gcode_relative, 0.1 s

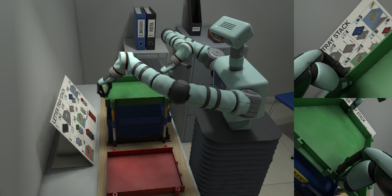R 378 -87 258, 1 -1 -100, 100 8 1, 0, tips 13 31 104, 19 41 104, 2 41 105. L 680 53 272, 1 -1 -100, -100 -8 -1, 0, tips 13 -33 104, 18 -43 105, 4 -44 105. Base. Camera 564 1072 888, -7 -85 -53, -100 6 3

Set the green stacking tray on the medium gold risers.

T1 G91 G1 X0.0 Y0.0 Z-1.4
T2 G91 G1 X0.0 Y0.2 Z-1.6
